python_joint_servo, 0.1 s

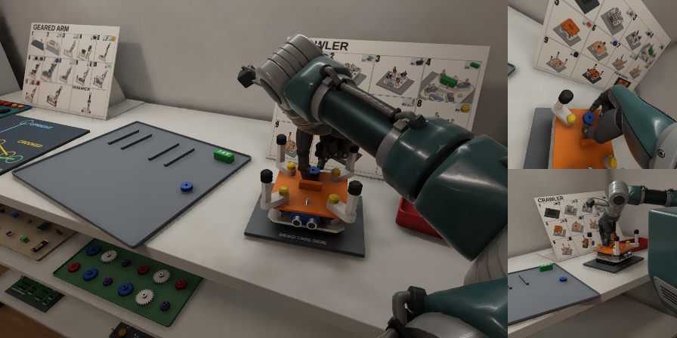R joints 94 25 -82 98 60 -88 73, 592 16 84, -1 1 -100, 100 -3 -1, 18, tips 16 24 125, 15 69 125, 7 44 68, -10 41 60, -22 40 55. Torso joints 554. Camera 171 -230 377, 62 59 -53, 68 -73 -1
arm.servo_j([1.637, 0.439, -1.427, 1.706, 1.039, -1.541, 1.269])
arm.gripper.move(0.018)
arm.move_thumb(0.016, 0.024, 0.125)
arm.move_index(0.015, 0.069, 0.125)
arm.move_middle(0.007, 0.044, 0.068)
arm.move_ring(-0.010, 0.041, 0.060)
arm.move_little(-0.022, 0.040, 0.055)
torso.move(0.554)

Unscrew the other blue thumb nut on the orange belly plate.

arm.servo_j([1.672, 0.284, -1.482, 1.581, 1.029, -1.838, 1.740])
arm.gripper.move(0.017)
arm.move_thumb(0.015, 0.024, 0.125)
arm.move_middle(0.007, 0.044, 0.070)
arm.move_ring(-0.010, 0.039, 0.064)
arm.move_little(-0.021, 0.038, 0.058)
